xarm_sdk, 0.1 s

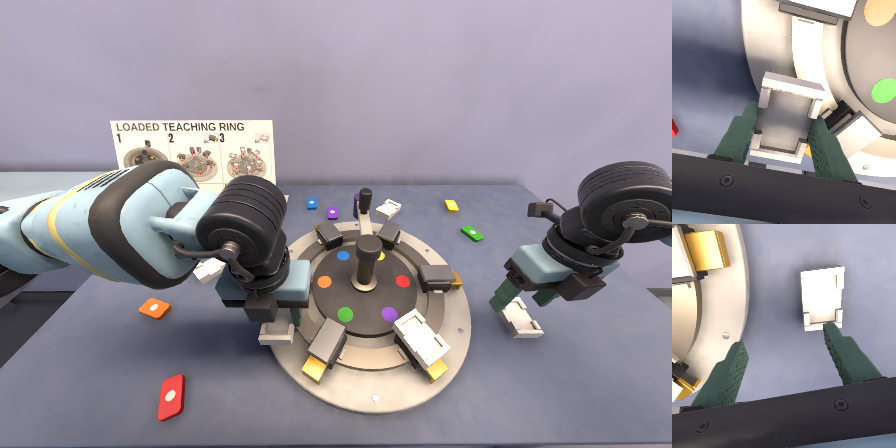R 416 -315 97, 0 1 -100, 12 -99 -1, 72. L 387 92 94, 0 1 -100, -1 -100 -1, 47. Base. Head 0 41. Camera 214 0 449, 75 0 -66, 0 -100 0
right.set_servo_cartesian([415.6, -315.0, 96.8, -179.5, -0.1, 6.8])
right.set_gripper_position(558)
left.set_servo_cartesian([387.4, 92.3, 93.6, -179.4, -0.2, -0.4])
left.set_gripper_position(364)
base.move(0.0, 0.0, 0.0)
head.move(0.1, 41.4)

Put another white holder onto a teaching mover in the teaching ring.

right.set_servo_cartesian([425.7, -349.9, 83.9, -180.0, -0.1, 2.4])
left.set_servo_cartesian([376.0, 51.9, 97.7, -179.9, -0.2, -15.3])
left.set_gripper_position(297)
head.move(0.2, 41.4)
